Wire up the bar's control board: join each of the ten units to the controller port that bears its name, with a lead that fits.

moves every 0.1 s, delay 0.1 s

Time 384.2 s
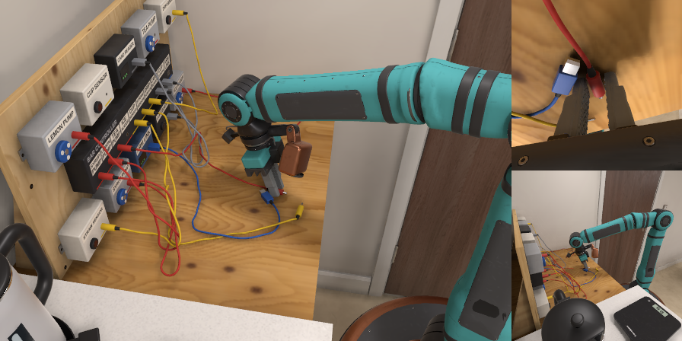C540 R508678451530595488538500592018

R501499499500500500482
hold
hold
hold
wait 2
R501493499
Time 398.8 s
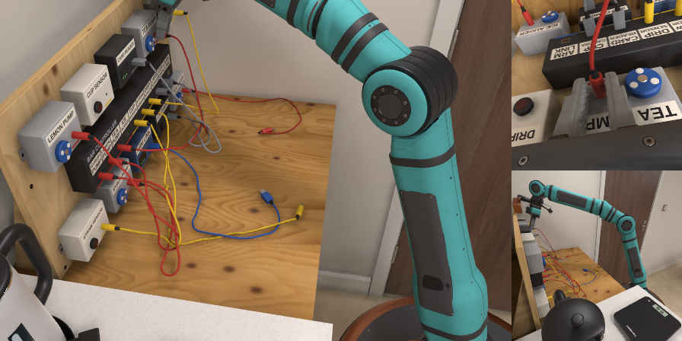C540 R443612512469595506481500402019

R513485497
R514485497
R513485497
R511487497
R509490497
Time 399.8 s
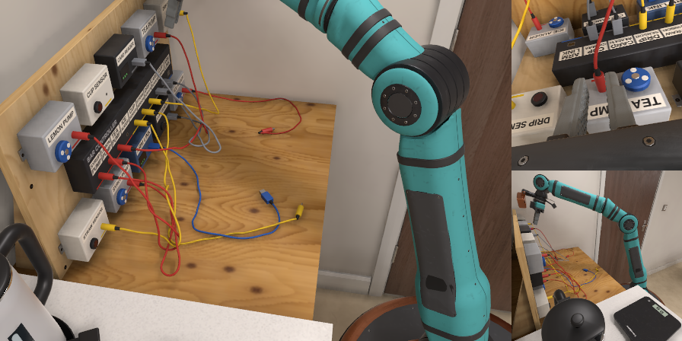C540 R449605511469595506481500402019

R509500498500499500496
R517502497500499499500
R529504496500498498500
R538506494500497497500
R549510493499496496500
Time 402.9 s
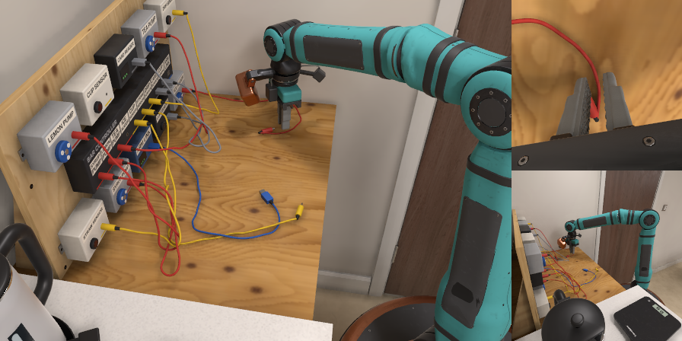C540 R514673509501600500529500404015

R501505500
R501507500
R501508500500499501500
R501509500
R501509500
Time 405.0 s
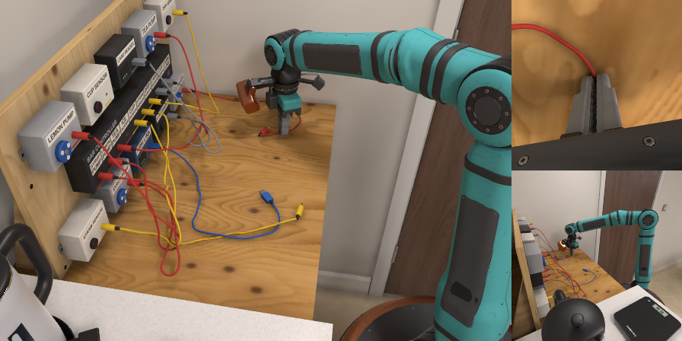C540 R514679509500600500530500404003

R501478498
R500475497
R499475492499498500500
R497476487499497500500
R496479482500495500500
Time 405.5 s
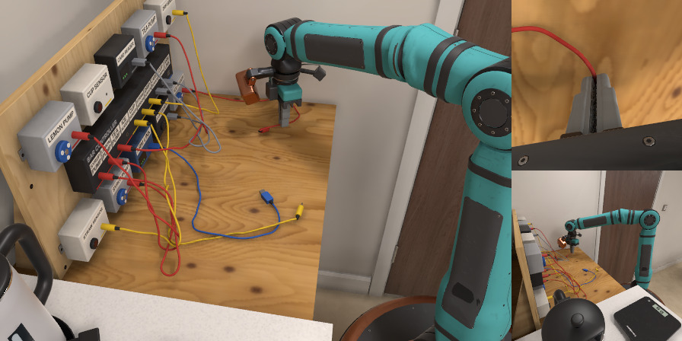C540 R514671508500600500530500405003

R495482478500494500500
R495485475500493500500
R495487474500493500500
R495489475500493500500
R495490476500494500500
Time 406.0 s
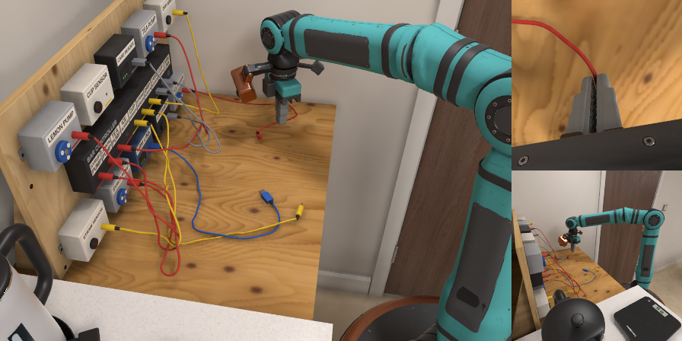C540 R512665500500600500537500407003

R496491479500494501500
R496492482499495501500
R498494486
R498495489499497500500
hold
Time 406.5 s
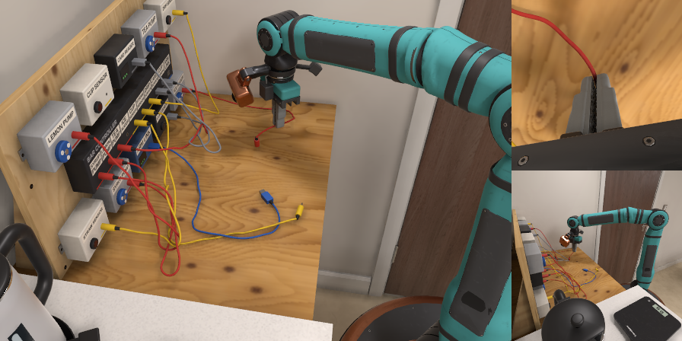C540 R510662493500600500544500410003

hold
hold
hold
R501498499
hold
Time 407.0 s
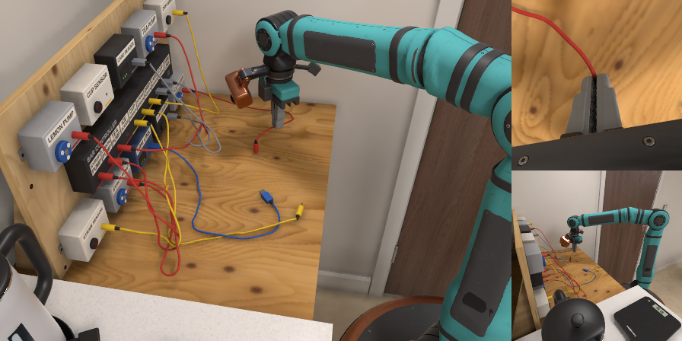C540 R509662491500600499546499411003

hold
hold
hold
R503500500
R505502501
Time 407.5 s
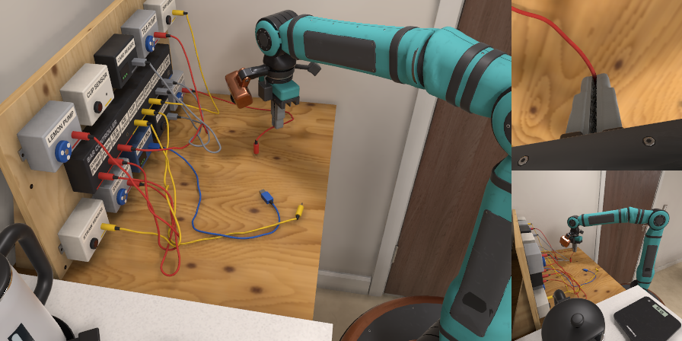C540 R509661491500600499546499411003

R507504502
R510507503
R512509505501500500500
R514511506
R515512507
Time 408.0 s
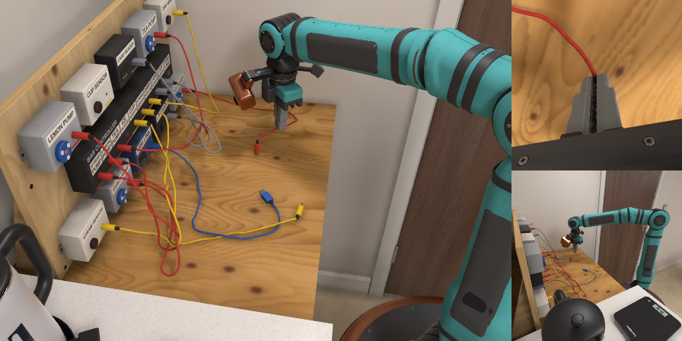C540 R512664492500600499546499411003

R515513507
R514514506
R513515506
R513515506
R513516506
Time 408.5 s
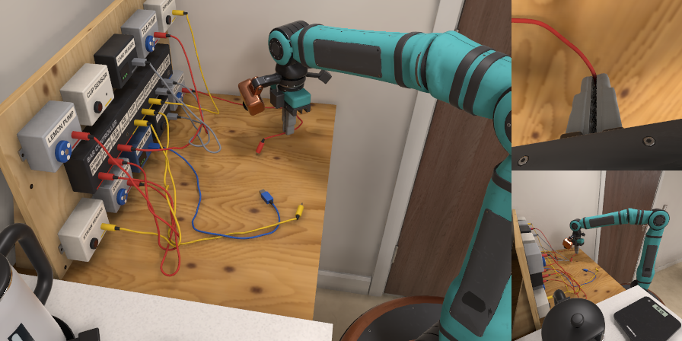C540 R517669495500600500546500411003

R513515505
R511514505
R510513504
R509511503
R507509502
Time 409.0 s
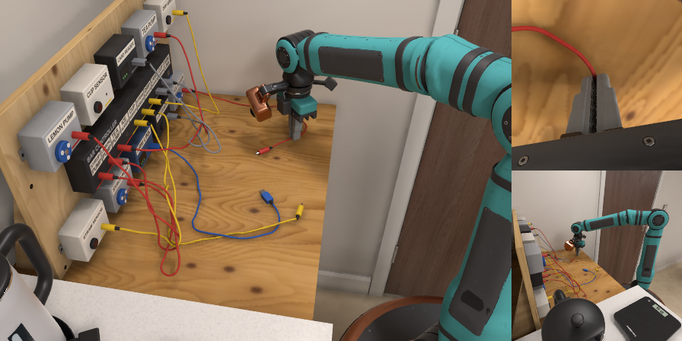C540 R521675497500600500546500411003

R505506502
R503503501
hold
hold
hold
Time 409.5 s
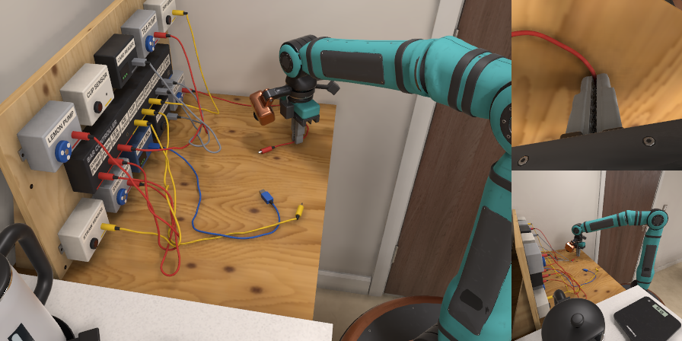C540 R523678498500600500546500411003

hold
R501499499500500500521
hold
hold
hold
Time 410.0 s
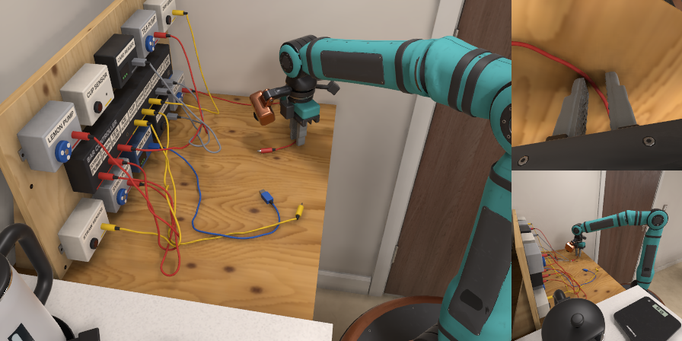C540 R523678498500600500546500411024

R501497499
R501492499
R501487499499500501500
R499481499498500504500
R497480498497500507500
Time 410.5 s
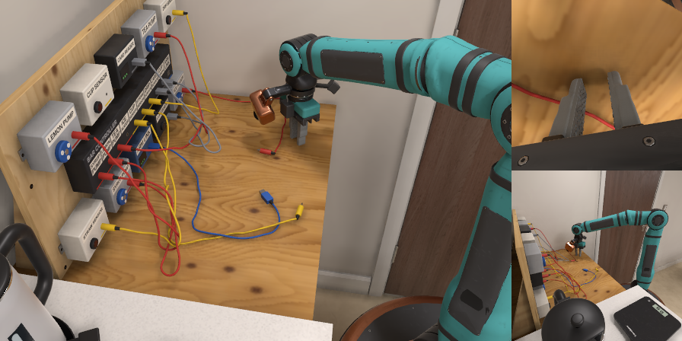C540 R523677498500600500546500411024

R493484496494499512500
R490491495492499515500
R488496494490499518500
R487498494490499519500
R488498494490499520500
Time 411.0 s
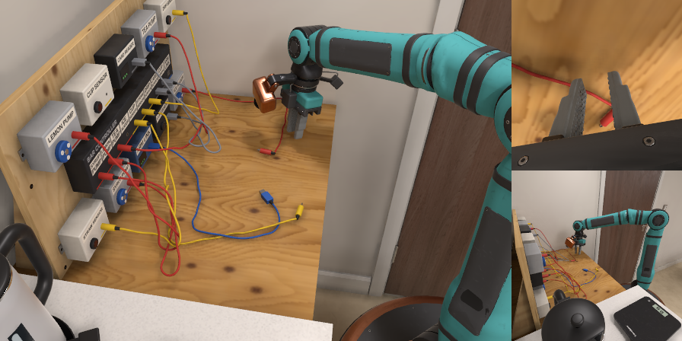C540 R520672497486599492546500411024

R487497493490499520500
R487497493489499520500
R487497493489499520500
R488496494489498520500
R488496494489498520500
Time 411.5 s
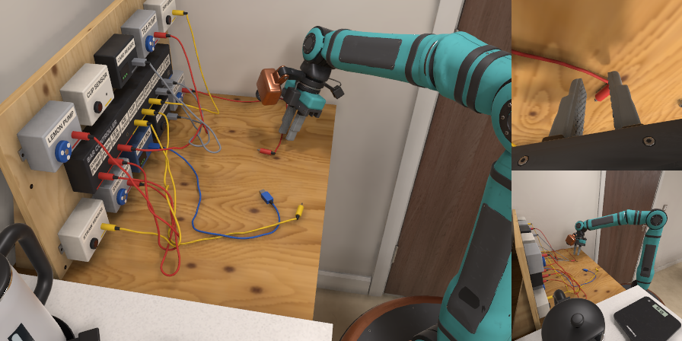C540 R514672495461590479548500412024

R488496494489499520500
R489496494489499519500
R489496494489499519500
R490496494490499517500
R489499494492499515500
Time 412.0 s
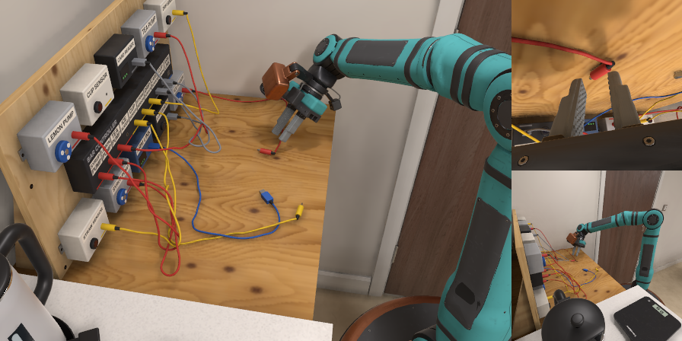C540 R509671492441573466550499413024

R488503493494499511500
R489506493
R491507494
hold
R498502497499500501500
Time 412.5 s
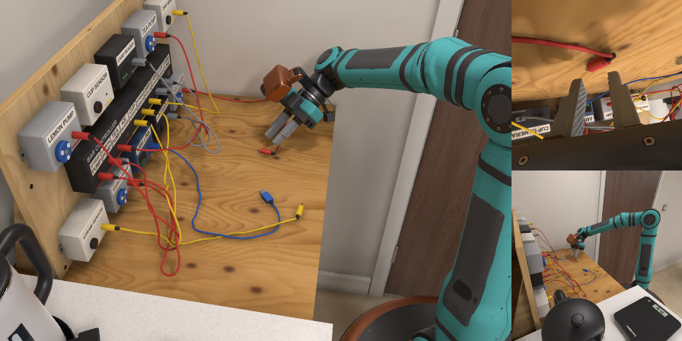C540 R505672490432561460551500414024

hold
R501499499
R501499499500500500500
hold
R501499499500501500500
R501498499500503500500
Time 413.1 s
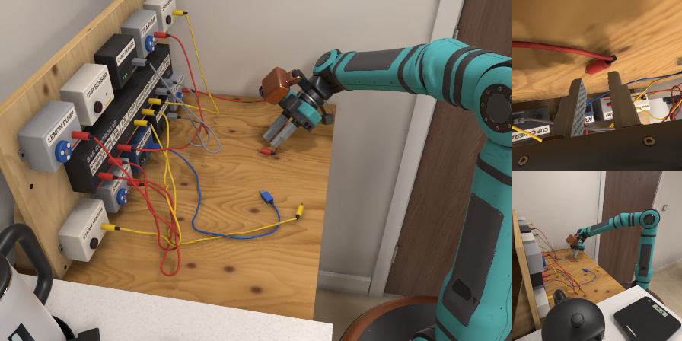C540 R504673490432561459551499414024

R501498499500506500500
R500498498501509500500
R500499497501513500500
R499499497501517500500
R500499497500520500500
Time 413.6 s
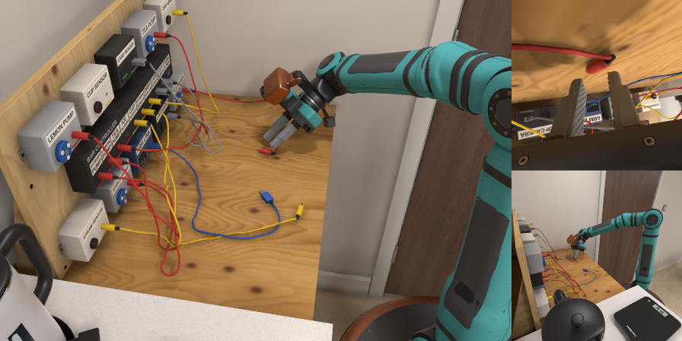C540 R504673489428561467542500409024

R500499497500521500500
R500499497500522500500
R500499497501522500500
R500499497501523500500
R501498497501523501500
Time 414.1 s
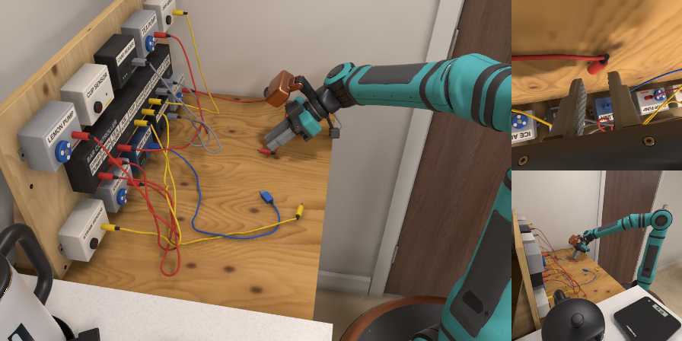C540 R503673488422561488515499401024

R501498497501523501500
R502498497501522500500
R502498497501522500500
R502499498500521500500
R502498498500520500500
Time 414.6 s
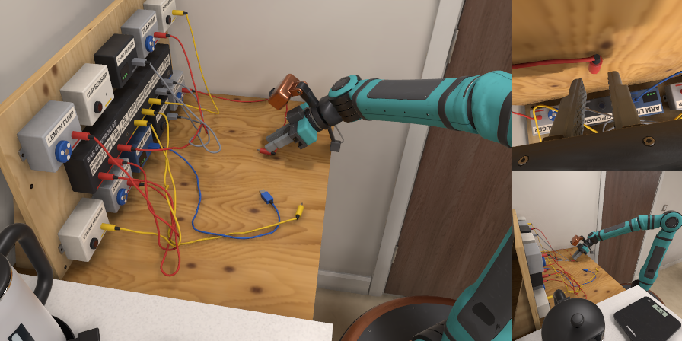C540 R503673488421561511485500401024

R502498498500517500500
R503498498501514500500
R502498498501511500500
R502499498501508500500
R501499499500505500500
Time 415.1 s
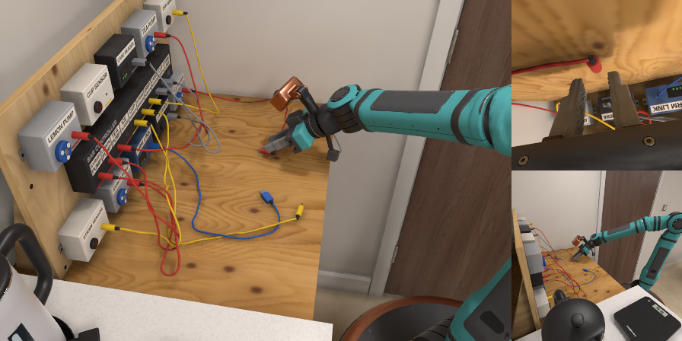C540 R504673487425561527466500406024

hold
hold
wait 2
R500500500
R498502500500499500500
R497505500500498500500
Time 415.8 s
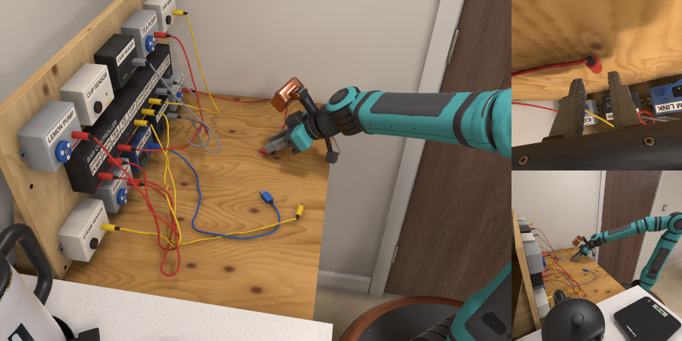C540 R504673487426561530463500407024

R496507500500497500500
R497508500
R498508500
R500507500
R501505500
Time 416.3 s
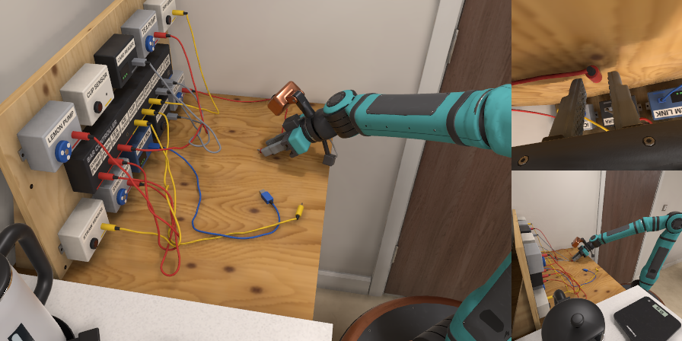C540 R502676487426561528465500406024

R501503499
R501501499
hold
hold
R501499500500500500476
hold
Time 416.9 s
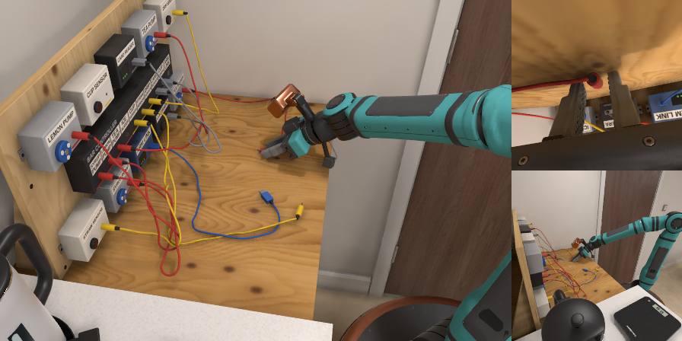C540 R502678487426561528465500406024

hold
hold
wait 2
R501494499
R501488499
R500480497
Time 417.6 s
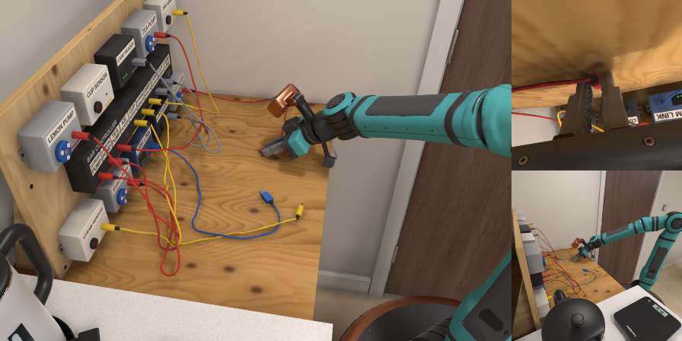C540 R502677487426561527465500406011

R499474493
R497472484500498501500
R495474473500497501500
R492478464499496500500
R490482458499496500500
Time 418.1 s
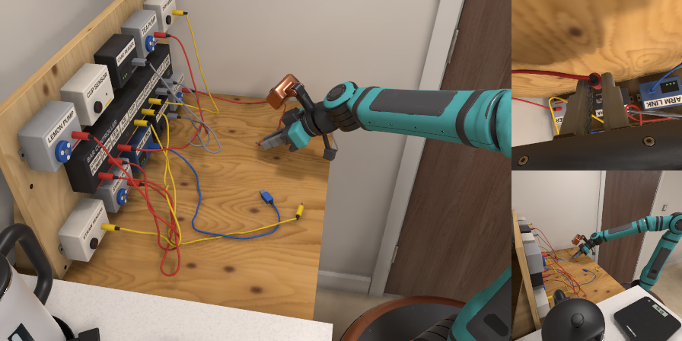C540 R501668483425561526467500406011

R490485456499495500500
R489486455500495500500
R489485456500495500500
R488483457500495500500
R486480460499495501500
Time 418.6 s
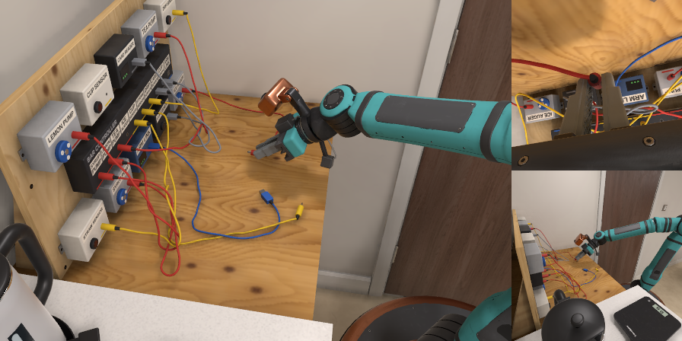C540 R496663466424561522472500404011

R483477463499495501500
R480473468
R478470472500496500500
R476468476
R474468480500497500500
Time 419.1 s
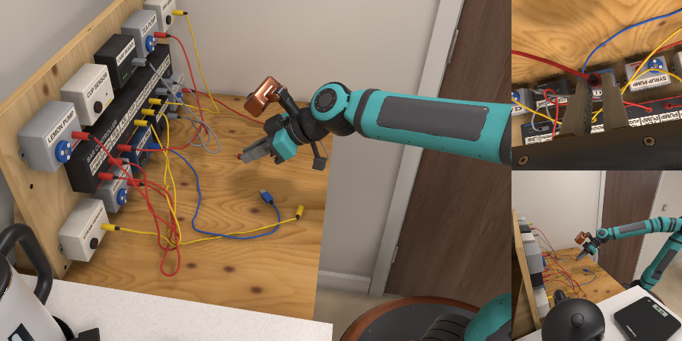C540 R489654453423561517477499403012

R469471485500497501500
R465474490
R461480496500498501500
R459485502
R459490506
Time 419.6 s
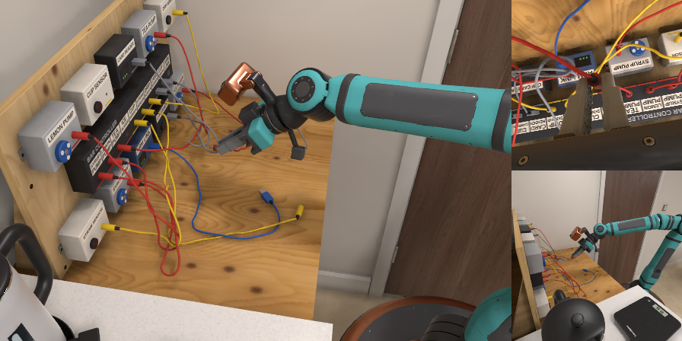C540 R476644448422561515480499402012

R461493508
R467495508
R472495507
R478496505
R484497504
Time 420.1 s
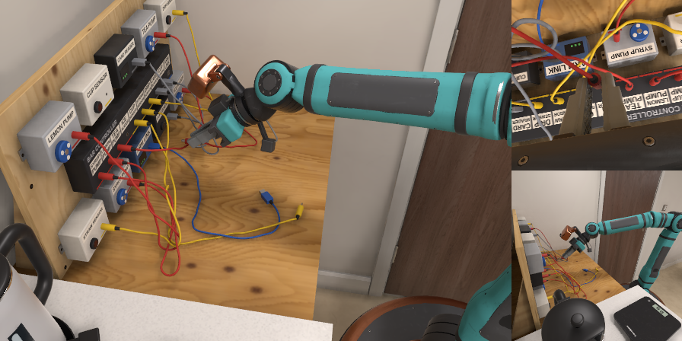C540 R462642451422561515481499402012

R490498502
hold
hold
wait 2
R497499500
R493499501
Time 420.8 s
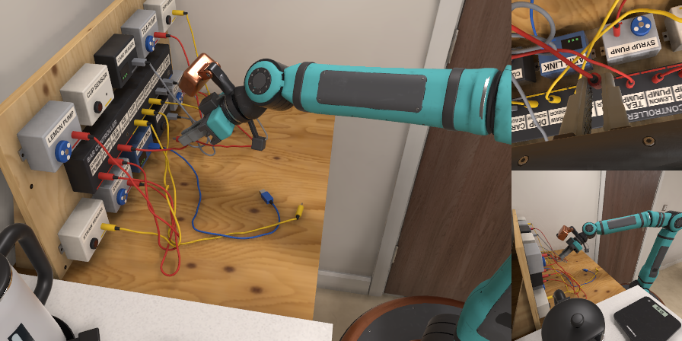C540 R459642452422561515481499402011

R486499503
R480499505
R473500506
R468501508
R466500508
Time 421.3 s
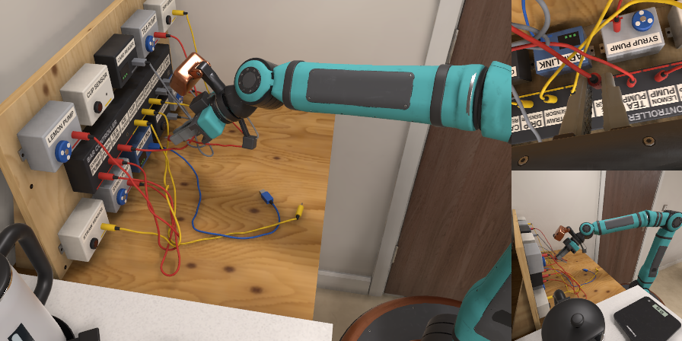C540 R453642453422561515481499402012

R468500507
R471499506
R476499504
R481498504
R486498503
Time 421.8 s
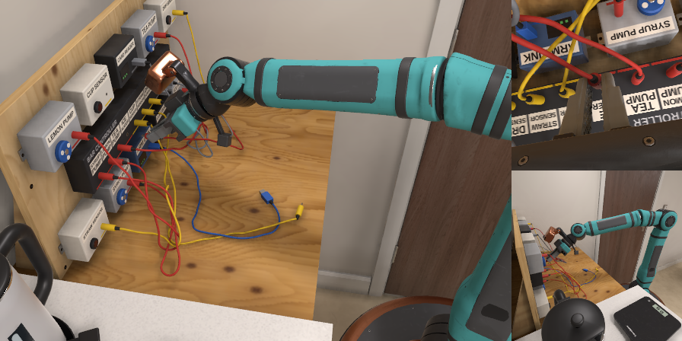C540 R441642456422561515481499402012

hold
R496498500
hold
hold
hold
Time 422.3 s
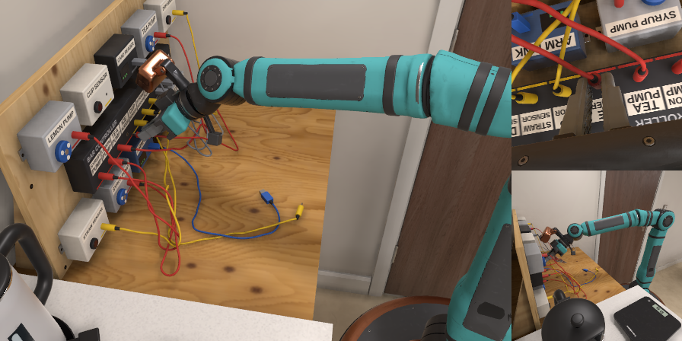C540 R437642457422561515481499402011

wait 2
R499499500
R497499500
R496500500
R495500500500500499500
R496499499
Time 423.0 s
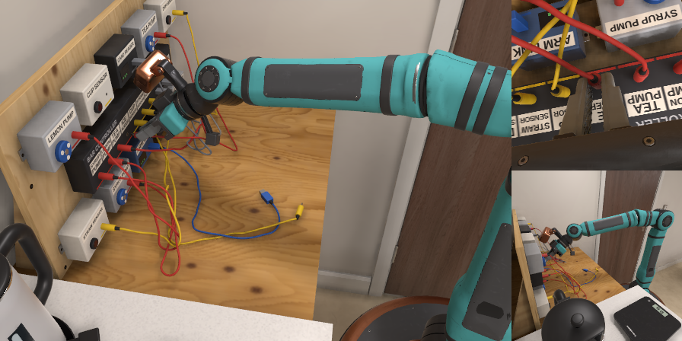C540 R436643457422561515481499402011

R496499499
hold
hold
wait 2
R500498500
hold
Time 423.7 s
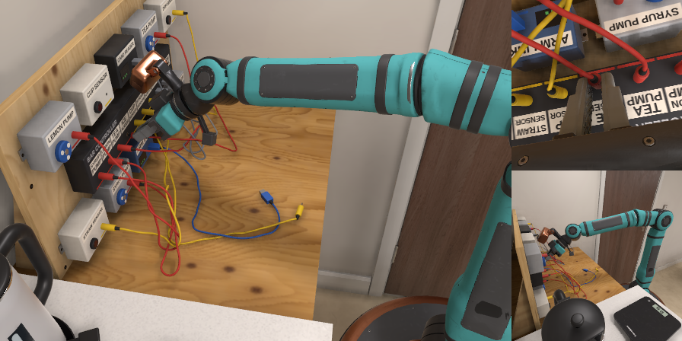C540 R434643457423562515481499402011

R499498500
R498498500
R497498500
R497498500
R497498500
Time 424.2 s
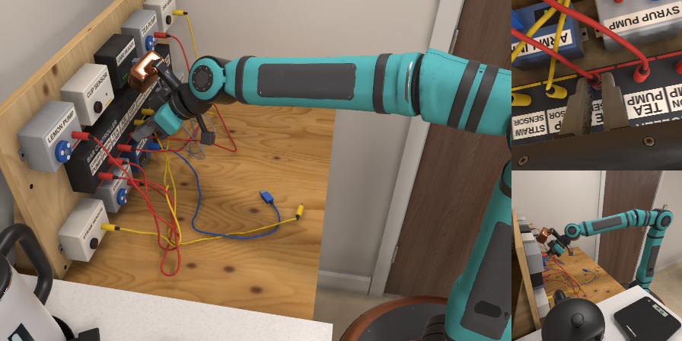C540 R433643458423562515481499402011

R497498500
hold
R497498500
hold
hold
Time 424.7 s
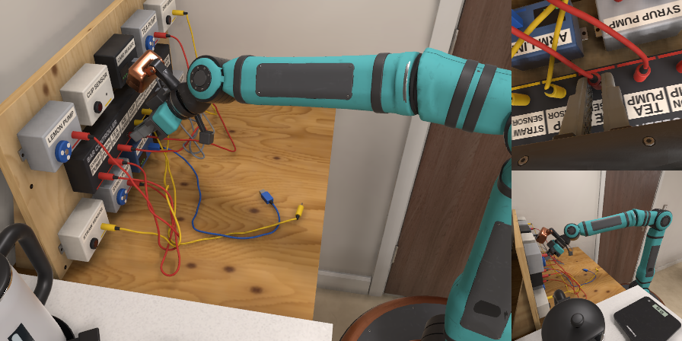C540 R433643458423563515481499402011

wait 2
R497498500
R496498501
R495498501
R494499501
R494499501
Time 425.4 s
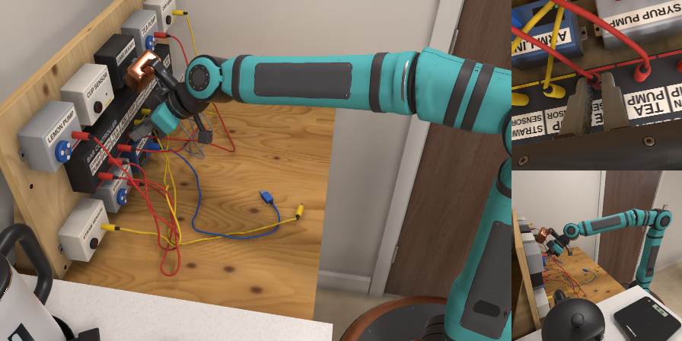C540 R432643458423563514481499402011

R494499501
hold
R494499501
R494499501501500502500
hold
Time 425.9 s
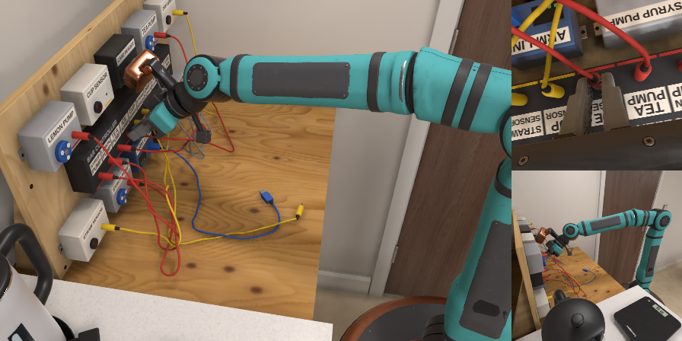C540 R432643458424563514481499402011

R494499501
R494499501
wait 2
R495499501
R496499501
R497499500
R499499500
R500499500
R501499499
R502499499
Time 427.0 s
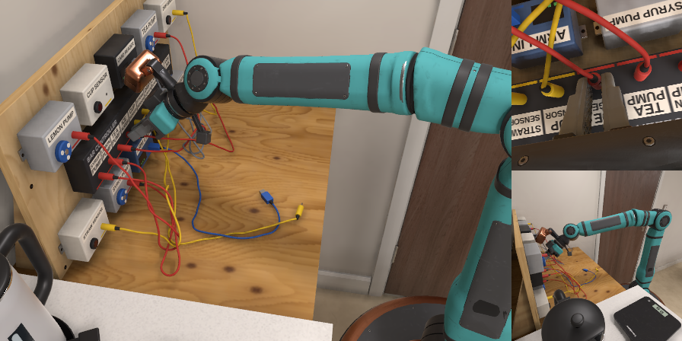C540 R431643458423562515481500402011

hold
R502499499
hold
hold
R502499499500500500514
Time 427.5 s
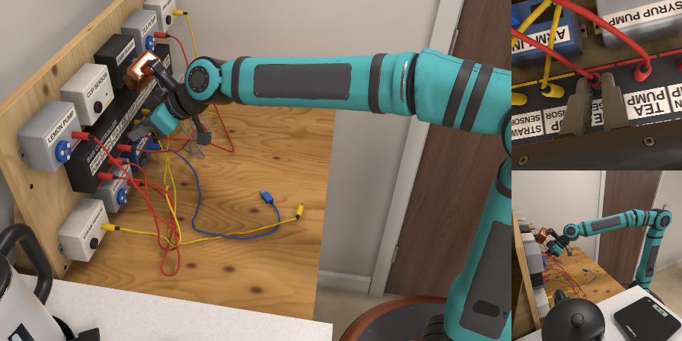C540 R431643458422561515481500402011

R502499499500500500510
hold
hold
R503498499
R505496499
R508493498
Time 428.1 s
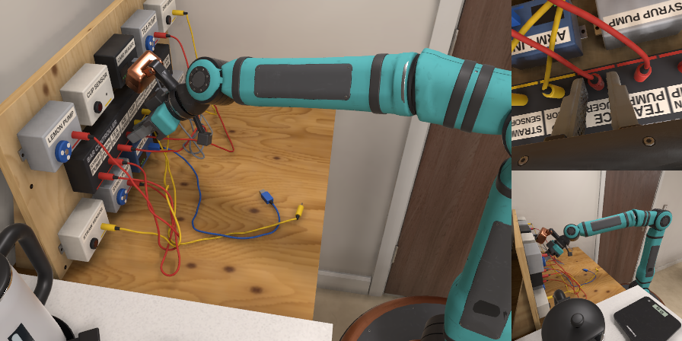C540 R432643458423561515481499402021

R511489497
R514487497
R516485496
R516484497
R515486496
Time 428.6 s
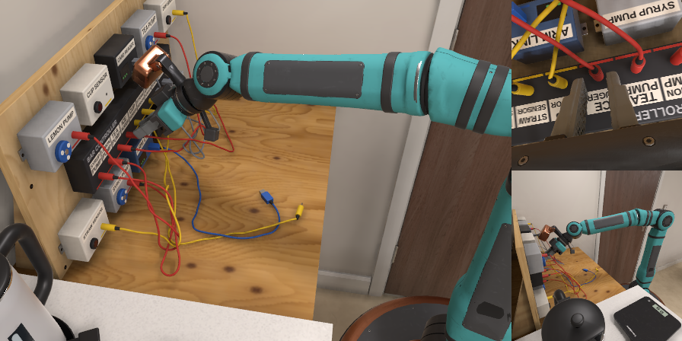C540 R436639457422561515481500402021

R513488497
R511490498
R508492499
R505495499
hold
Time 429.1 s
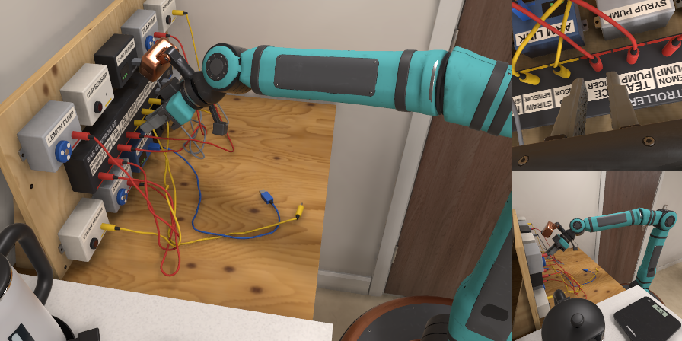C540 R440636456422561515481499402021

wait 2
R507498499500502499500
R513498498500504498500
R523497496499507497500
R531496494499510496500
R540496493498514495500
